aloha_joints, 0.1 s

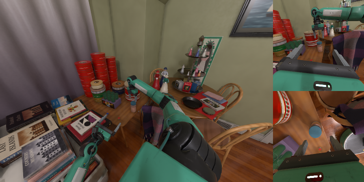R joints 39 61 -22 71 -118 102 95, 572 -661 178, -1 0 -100, -98 21 1, 80. L joints 33 -5 -62 85 -112 18 -56, 500 -334 213, 22 -98 0, -93 -21 -28, 107. Torso joints 588. Camera 107 -77 722, 50 -69 -52, -81 -58 0
[0.570, -0.088, -1.075, 1.489, -1.962, 0.321, -0.972, 0.97, 0.689, 1.066, -0.378, 1.236, -2.066, 1.781, 1.664, 0.73, 0.588]

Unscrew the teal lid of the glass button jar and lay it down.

[0.601, -0.123, -1.103, 1.412, -1.894, 0.282, -1.029, 0.97, 0.687, 1.067, -0.377, 1.239, -2.065, 1.779, 1.663, 0.73, 0.588]
